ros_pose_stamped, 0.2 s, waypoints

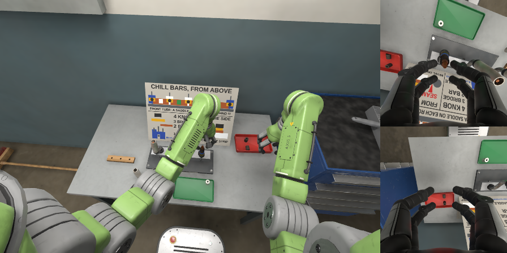R 464 -284 1042, 0 0 -100, -1 100 0, 35, tips 18 -26 146, 18 26 146, -18 26 146, -18 -25 146. L 495 -15 982, 0 0 -100, -26 97 0, 24, tips 18 20 146, 18 -20 147, -18 -20 147, -18 20 147. Base. Head 5 55. Camera 105 5 1667, 57 5 -82, 9 -100 0
right_pose: {position: {x: 0.4635, y: -0.2837, z: 1.0416}, orientation: {x: -0.004, y: 1.000, z: 0.002, w: 0.001}}
right_gripper: {position: 0.0355}
right_thumb: {thumb_x: 0.0183, thumb_y: -0.0255, thumb_z: 0.1460}
right_index: {index_x: 0.0184, index_y: 0.0260, index_z: 0.1462}
right_middle: {middle_x: -0.0184, middle_y: 0.0258, middle_z: 0.1465}
right_ring: {ring_x: -0.0184, ring_y: -0.0251, ring_z: 0.1462}
left_pose: {position: {x: 0.4946, y: -0.0146, z: 0.9820}, orientation: {x: -0.131, y: 0.991, z: 0.000, w: 0.000}}
left_gripper: {position: 0.0238}
left_thumb: {thumb_x: 0.0181, thumb_y: 0.0199, thumb_z: 0.1463}
left_index: {index_x: 0.0184, index_y: -0.0199, index_z: 0.1467}
left_middle: {middle_x: -0.0184, middle_y: -0.0200, middle_z: 0.1467}
left_ring: {ring_x: -0.0184, ring_y: 0.0196, ring_z: 0.1465}
base: {forward: 0.0000, left: 0.0000, turn_left: 0.000}
head: {pan: 0.086, tilt: 0.959}

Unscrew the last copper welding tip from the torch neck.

right_pose: {position: {x: 0.4636, y: -0.2837, z: 1.0417}, orientation: {x: 0.000, y: 1.000, z: -0.004, w: 0.003}}
right_gripper: {position: 0.0356}
right_thumb: {thumb_x: 0.0182, thumb_y: -0.0246, thumb_z: 0.1460}
right_index: {index_x: 0.0184, index_y: 0.0262, index_z: 0.1459}
right_middle: {middle_x: -0.0184, middle_y: 0.0259, middle_z: 0.1464}
right_ring: {ring_x: -0.0184, ring_y: -0.0253, ring_z: 0.1462}
left_pose: {position: {x: 0.4951, y: -0.0205, z: 0.9820}, orientation: {x: 0.020, y: 1.000, z: 0.000, w: -0.001}}
left_gripper: {position: 0.0239}
left_thumb: {thumb_x: 0.0181, thumb_y: 0.0197, thumb_z: 0.1462}
left_index: {index_x: 0.0184, index_y: -0.0198, index_z: 0.1468}
left_middle: {middle_x: -0.0184, middle_y: -0.0196, middle_z: 0.1459}
left_ring: {ring_x: -0.0184, ring_y: 0.0199, ring_z: 0.1466}
base: {forward: 0.0002, left: 0.0000, turn_left: 0.000}
head: {pan: 0.099, tilt: 0.958}
